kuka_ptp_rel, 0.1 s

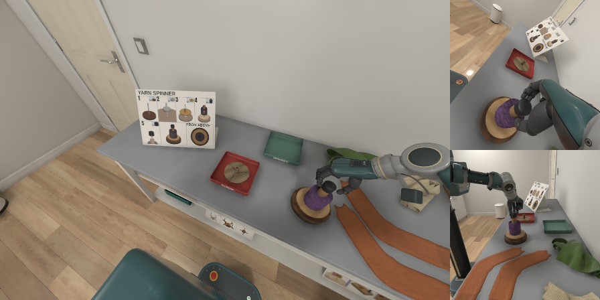R joints 101 61 -113 99 126 -54 -56, 499 -185 172, -4 0 -100, 19 98 0, 44, tips 15 17 124, 24 77 125, 6 76 126, -10 40 66, -22 39 60. Torso joints 694. Base. Camera 124 29 634, 60 29 -75, 43 -90 0

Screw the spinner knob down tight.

PTP_REL {A1 -1.15, A2 -3.70, A3 0.95, A4 -4.60, A5 1.95, A6 -7.80, A7 -10.80}
GRIP(43.9)
SET_torso({t1 0.8})
